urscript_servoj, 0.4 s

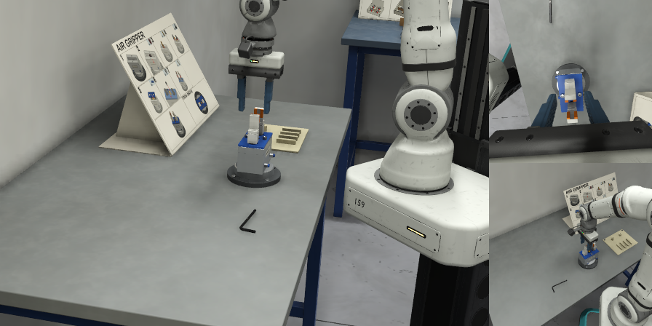R joints 54 3 130 0 47 85, 271 -287 180, 0 -1 -100, 66 -75 1, 45. Torso joints 506. Base. Camera 1235 954 681, -56 -74 -37, -80 59 4
servoj([0.9359, 0.0465, 2.2620, -0.0015, 0.8275, 1.4906])
rq_move(151)
set_torso([0.506])
set_base([0.000, 0.000, 0.0000])

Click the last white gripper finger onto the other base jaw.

servoj([0.9355, -0.0999, 2.2313, -0.0013, 1.0073, 1.4907])
rq_move(115)
set_base([0.000, 0.000, -0.0002])
